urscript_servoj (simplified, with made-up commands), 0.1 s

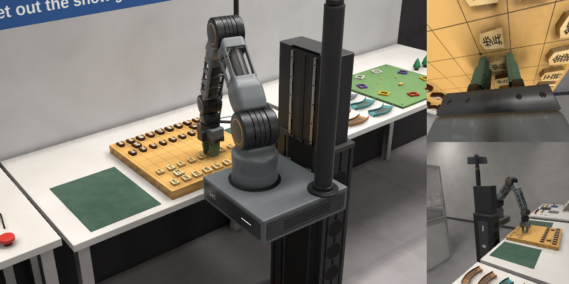R joints 102 36 120 0 24 75, -23 -373 49, 0 0 -100, -5 100 0, 29. Torso joints 495. Base. Camera 946 1176 968, -48 -76 -44, -84 55 -3
servoj([1.7881, 0.6267, 2.0966, -0.0065, 0.4169, 1.3046])
rq_move(176)
set_torso([0.495])
set_base([0.000, 0.000, 0.0000])

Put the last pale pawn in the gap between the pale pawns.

servoj([1.7878, 0.6282, 2.0959, -0.0063, 0.4155, 1.3048])
rq_move(136)
